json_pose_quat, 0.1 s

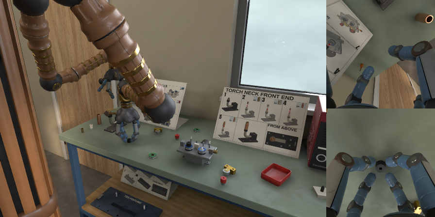R 423 187 28, 0 0 -100, 99 15 0, 36, tips 0 -28 179, 28 0 179, 0 28 179, -28 0 179. L 538 548 166, 0 0 -100, -90 -44 0, 51, tips 0 35 179, 145 0 158, 0 -35 179, -145 0 158. Base. Camera -91 -793 606, 57 74 -35, 79 -61 -1
{"right": {"position": [0.423, 0.187, 0.028], "rotation": [0.002, 0.652, 0.758, -0.001], "gripper": 0.036, "thumb": [0.000, -0.028, 0.179], "index": [0.028, 0.000, 0.179], "middle": [0.000, 0.028, 0.179], "ring": [-0.028, 0.000, 0.179]}, "left": {"position": [0.538, 0.548, 0.166], "rotation": [0.000, 0.848, -0.531, 0.001], "gripper": 0.051, "thumb": [0.000, 0.035, 0.179], "index": [0.145, 0.000, 0.158], "middle": [0.000, -0.035, 0.179], "ring": [-0.145, 0.000, 0.158]}, "base": [0.000, 0.000, 0.000]}

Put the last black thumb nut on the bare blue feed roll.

{"right": {"position": [0.424, 0.187, 0.022], "rotation": [0.002, 0.652, 0.758, 0.000], "gripper": 0.037, "middle": [0.000, 0.029, 0.179], "ring": [-0.029, 0.000, 0.179]}, "left": {"position": [0.539, 0.548, 0.165], "index": [0.146, 0.000, 0.158], "ring": [-0.146, 0.000, 0.158]}}
